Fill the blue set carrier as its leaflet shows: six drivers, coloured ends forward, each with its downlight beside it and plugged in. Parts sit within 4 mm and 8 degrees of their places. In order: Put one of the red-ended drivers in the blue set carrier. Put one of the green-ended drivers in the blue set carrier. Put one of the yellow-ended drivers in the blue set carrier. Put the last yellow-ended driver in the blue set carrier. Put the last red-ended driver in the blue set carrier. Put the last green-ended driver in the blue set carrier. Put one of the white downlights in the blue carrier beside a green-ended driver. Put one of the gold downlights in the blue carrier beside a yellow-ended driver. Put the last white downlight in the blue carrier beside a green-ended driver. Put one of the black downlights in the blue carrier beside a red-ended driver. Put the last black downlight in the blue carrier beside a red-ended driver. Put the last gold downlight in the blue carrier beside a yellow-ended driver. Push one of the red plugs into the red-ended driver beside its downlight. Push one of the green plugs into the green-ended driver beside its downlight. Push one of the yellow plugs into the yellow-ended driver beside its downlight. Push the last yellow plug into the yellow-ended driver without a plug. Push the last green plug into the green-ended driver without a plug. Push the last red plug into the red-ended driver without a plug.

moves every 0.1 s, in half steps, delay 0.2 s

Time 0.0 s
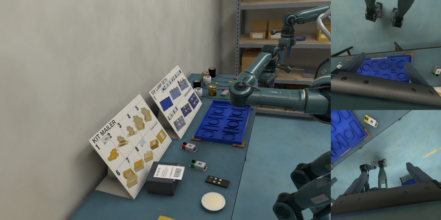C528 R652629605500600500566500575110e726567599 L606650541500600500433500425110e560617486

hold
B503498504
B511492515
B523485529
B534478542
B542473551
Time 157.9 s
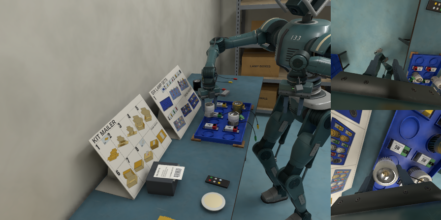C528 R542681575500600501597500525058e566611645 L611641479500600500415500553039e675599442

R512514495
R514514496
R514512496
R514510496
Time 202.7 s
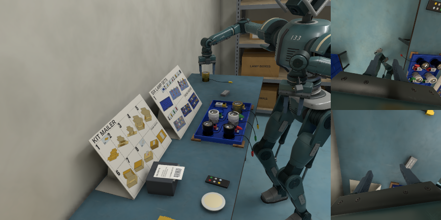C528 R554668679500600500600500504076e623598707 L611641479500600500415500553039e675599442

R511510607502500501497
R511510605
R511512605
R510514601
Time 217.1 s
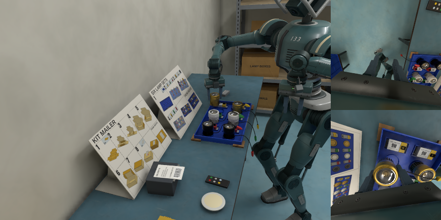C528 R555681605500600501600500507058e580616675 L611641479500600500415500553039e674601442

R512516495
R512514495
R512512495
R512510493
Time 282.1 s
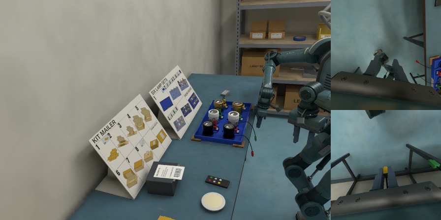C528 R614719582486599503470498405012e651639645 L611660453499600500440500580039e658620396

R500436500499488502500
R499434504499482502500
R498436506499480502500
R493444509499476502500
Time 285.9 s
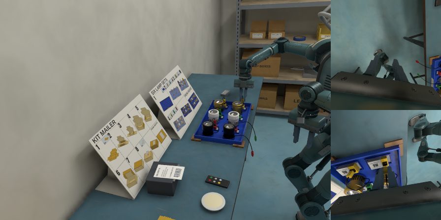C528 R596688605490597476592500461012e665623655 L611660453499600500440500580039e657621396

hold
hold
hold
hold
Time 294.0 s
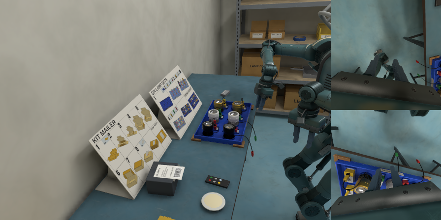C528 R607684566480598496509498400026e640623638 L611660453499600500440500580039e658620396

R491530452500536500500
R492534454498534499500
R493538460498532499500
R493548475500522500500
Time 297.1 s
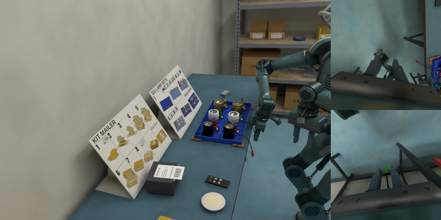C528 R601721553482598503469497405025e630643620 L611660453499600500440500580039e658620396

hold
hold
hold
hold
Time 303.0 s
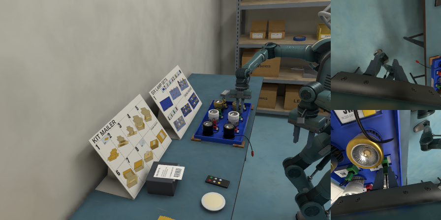C528 R584690575488595471592500462012e644626642 L611660453499600500440500580039e657621396

R500514500
R500516500
R500518500
R500518500
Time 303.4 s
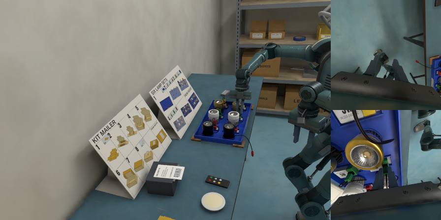C528 R584691575488595471592500462012e644626642 L612660453499600500440500580039e657621396

R502518501
R502522501
R500524500
R500526500
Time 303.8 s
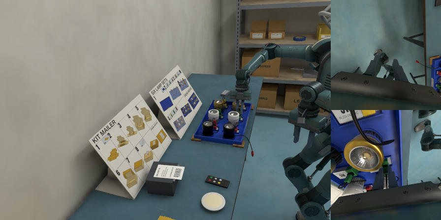C528 R584692575487595471592501462012e644626642 L612660453499600500440500580039e657621396

R500528500
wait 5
R502526501
R502522501
R502518501
R502512501
R502508501
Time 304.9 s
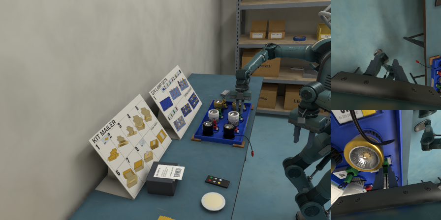C528 R583692575487595471592501462012e644627642 L612660453499600500440500580039e658621396

R502502501
R502500501
R500496500
hold
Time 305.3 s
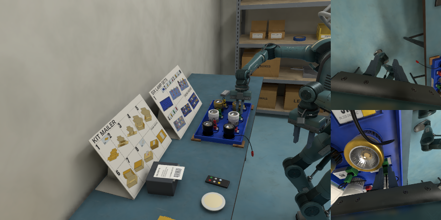C528 R584692575488595471592500462012e644626642 L611660453500600500440500580039e657621396

R500496500
hold
hold
hold
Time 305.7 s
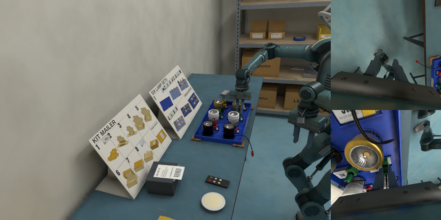C528 R584691575488595471592500462012e644626642 L611660453499600500440500580039e657621396

R500504500
R500506500
R500506500
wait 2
R500502500500500500514
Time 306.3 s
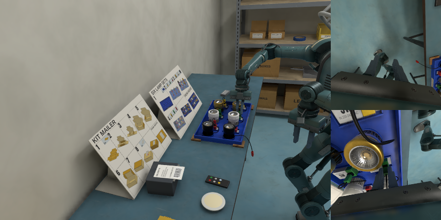C528 R584692575488595471592500462012e644626642 L611660453499600500440500580039e657621396

R500502500500500500509
hold
hold
hold
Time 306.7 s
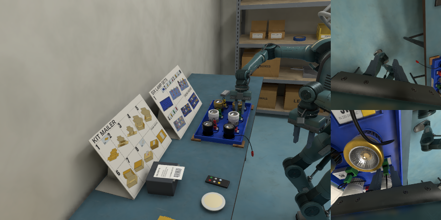C528 R584692575488595471592500462026e644627642 L611660453500600500440500580039e657621396

hold
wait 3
R501492502
R503482505500502500505
R504466509
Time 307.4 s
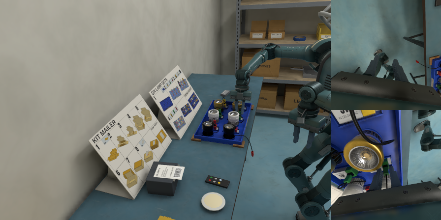C528 R584692575488595471592500462021e644626642 L611660453499600500440500580039e657621396

R506454508500506500500
R512444503501514498500
R517444492501524496500
R519458478501530496500e498472499
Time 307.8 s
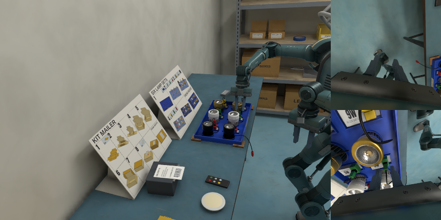C528 R585684576487595472591500458026e646623644 L611660453500600500440500580039e657621396

R518474468501534498500
R515490456501536498500
R515502448501538496500
R516504446501538496500
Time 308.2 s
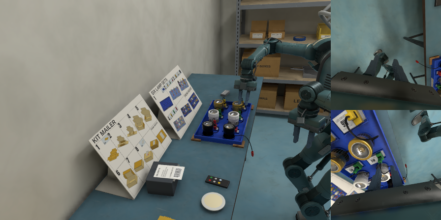C528 R588676571483595476579499439026e644618643 L611660453499600500440500580039e658620396

R517504447501536496500
R517504449501536496500
R515504448501538496500e463490456
R515504448501538496500 Le500504500
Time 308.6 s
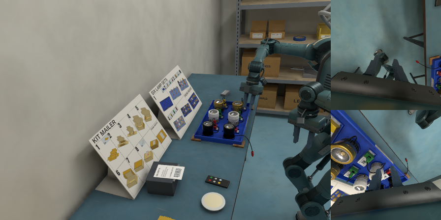C528 R592677560480596482560497420026e637618636 L611660453499600500440500580039e658620396

R517504447501538496500
R513508448501536498500
R508516450501536496500
R500520450501538496500
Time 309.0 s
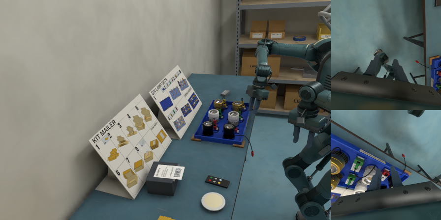C528 R594677550478597488539497408026e631615628 L611660453499600500440500580039e657620396

R493524452501538496500
R490528454501536498500
R489528453501536498500
R489528453501536496500
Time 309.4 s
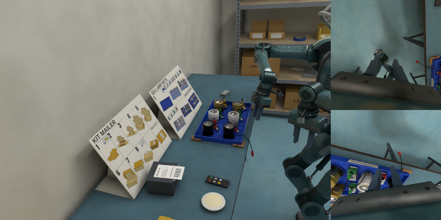C528 R595681540478597495512497401026e624618615 L611660453500600500440500580039e657620396

R491530452501538496500
R491530452501538498500
R491528452501536498500
R490530455501534498500
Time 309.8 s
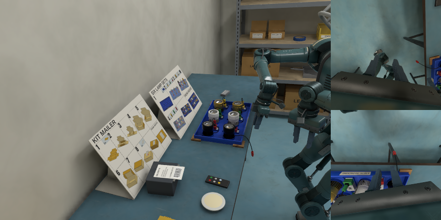C528 R592688530480598501485498401026e619622601 L611660453499600500440500580039e657620396

R492534462501530498500
R493546475501520498500
R494558486500510500500
R493564496500504500500
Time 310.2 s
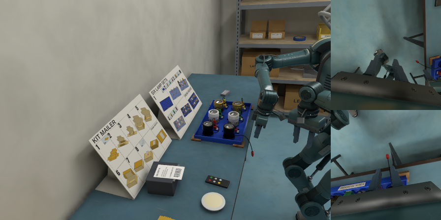C528 R590695520483598507459500409026e618629587 L611660453499600500440500580039e657620396

R494562500
R495548503
R496534501
R498518501
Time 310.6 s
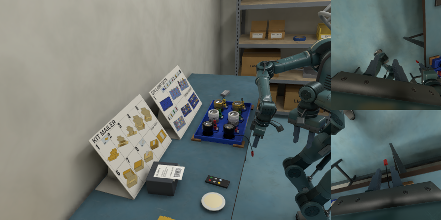C528 R589707519484598508456500410026e618634584 L611660453499600500440500580039e657620396

R500508500
hold
hold
hold
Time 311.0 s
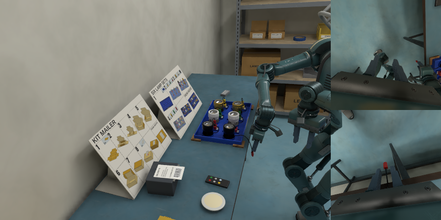C528 R589712519484598508456500410026e619637584 L611660453499600500440500580039e658620396

R499504502
R498510501
R497520503
R495526503499500502503
R494528505
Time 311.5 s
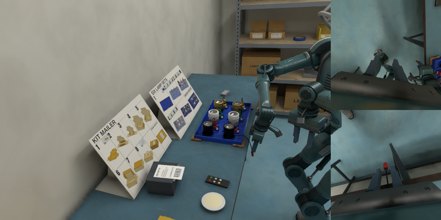C528 R588713519484598508456500410026e619638584 L611660453499600500440500580039e658620396

R497528503500500500496
R497522503
R497514503
hold
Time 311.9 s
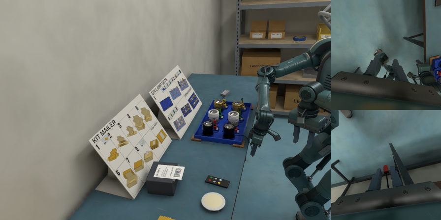C528 R587720520484598508456500410024e620641583 L611660453499600500440500580039e658620396

R499504502
hold
hold
hold
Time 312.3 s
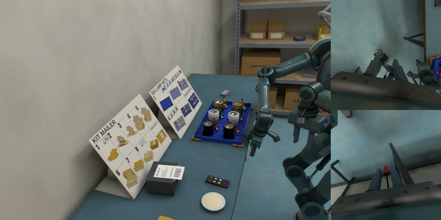C528 R587721520483598508456500410024e620642583 L611660453499600500440500580039e658620396

R500500500500500500476
hold
hold
hold
hold
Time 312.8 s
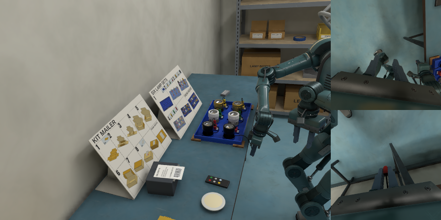C528 R587721520483598508456500410012e620642583 L611660453499600500440500580039e658620396

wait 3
R502490499
R503478497
R503462497
R504450499500498500500
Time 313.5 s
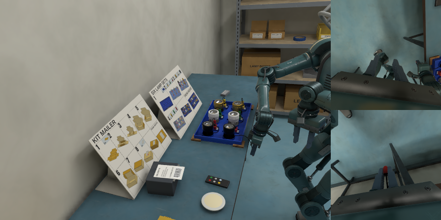C528 R588719520483598508456500410012e620641583 L611660453500600500440500580039e658620396

R504442501500492500500
R501438502500486500500
R499436504500482500500
R496436505499478502500
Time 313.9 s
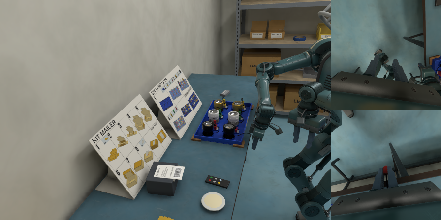C528 R588707520483598507461499408012e618634586 L611660453500600500440500580039e658620396

R493446509499474502500
R493458510499470502500
R490466512499466502500
R488470513499464502500
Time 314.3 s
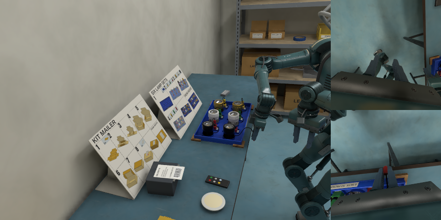C528 R587695522480598503479499402012e618627592 L611660453500600500440500580039e658620396

R487472515499462502500
R488472513499462502500
R487474515499464502500
R487478515499464504500
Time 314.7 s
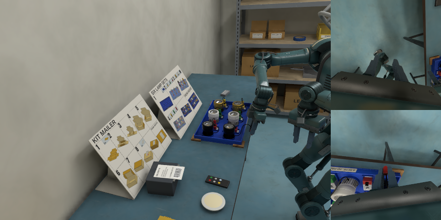C528 R585689525479598497507498400012e618623598 L611660453499600500440500580039e658620396

R487484517497464503500
R486488519498464501500
R486490521499462502500
R486492521499462502500
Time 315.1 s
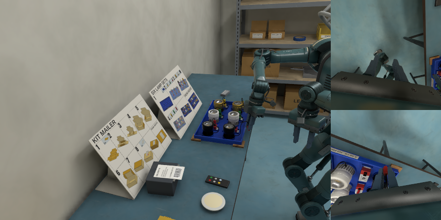C528 R582685528479597490533497406012e620622604 L611660453499600500440500580039e658620396

R486494521499462504500
R485494523499464504500
R485492523499464502500
R483492522499462502500e508494523
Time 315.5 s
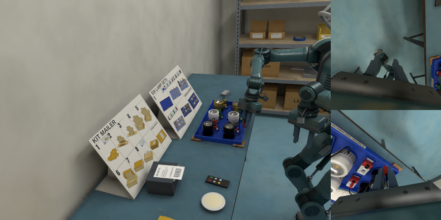C528 R579684533480597483558498418012e621622610 L611660453499600500440500580039e658620396

R485496523499462502500 Le500500500
R484498527499464504500
R482500528499464504500
R482506528499464502500
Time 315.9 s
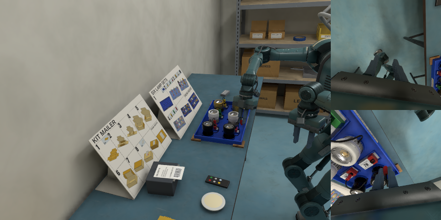C528 R576682538484596478578499437012e623621614 L611660453499600500440500580039e657620396

R480506526499466502500
R485510525499470502500
R489514518499480502500
R494518507
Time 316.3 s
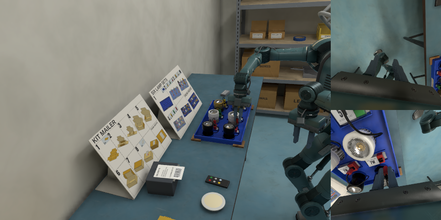C528 R572684543488596474591500458012e625623617 L611660453499600500440500580039e658620396

R498516501500498500500
R498510499
R498504499
R500502500
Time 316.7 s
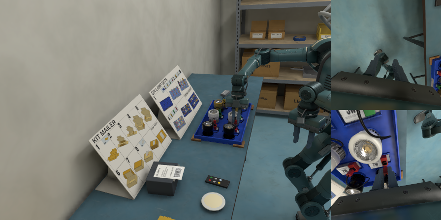C528 R571687544489596473592500461012e625625617 L611660453499600500440500580039e658620396

hold
R500500500
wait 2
R500502500
R499504502
R499510502498500501500
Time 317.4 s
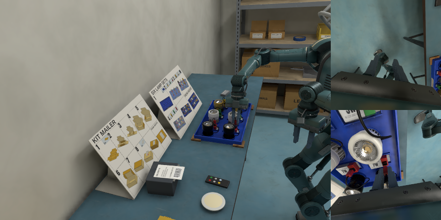C528 R571687544489596473592500461012e625625617 L611660453499600500440500580039e658620396

R499512502
R500510500498498501500
hold
R500502500
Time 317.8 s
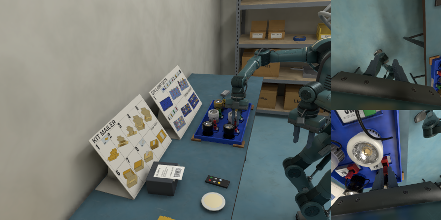C528 R571689545488595472593500462012e625626618 L611660453499600500440500580039e658620396

hold
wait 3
R499504502
R499506502
R499508502
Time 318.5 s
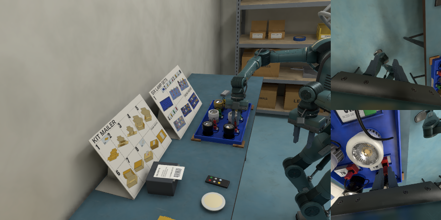C528 R571690545488595472593500462012e625627618 L611660453499600500440500580039e658620396

R500510500
R500512500
R500514500
R500516500
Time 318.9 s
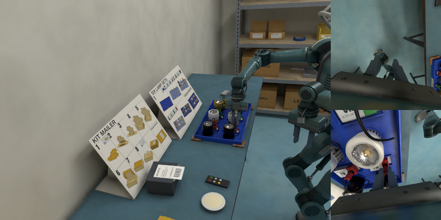C528 R571690545488595471593500462012e625627618 L612660453499600500440500580039e658620396

R500518500
R500522500
R500520500
R500522500
